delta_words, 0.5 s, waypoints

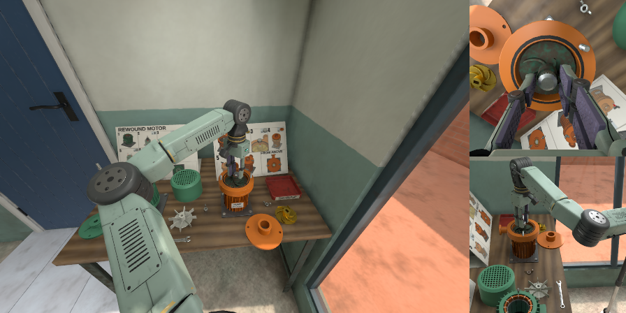R 6 405 491, 0 100 0, -81 0 59, 32. Base. Camera 599, 0 56 83, 100 0 0

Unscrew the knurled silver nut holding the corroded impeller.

R right 0 cw 2 close 5 B500500500
